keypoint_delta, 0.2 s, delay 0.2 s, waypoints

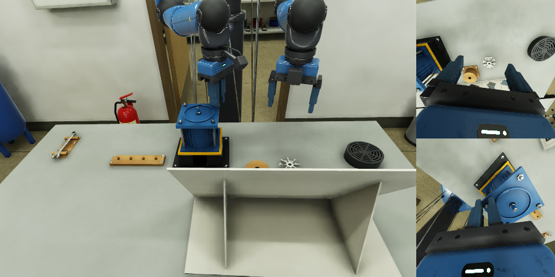R 4 353 612, 0 100 0, -62 0 -79, 15. L 202 356 573, 0 100 0, 92 0 -38, 94. Camera 525, -4 63 78, 100 6 0

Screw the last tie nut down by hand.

R500500502487500506513500494 L500500501500501500500500499
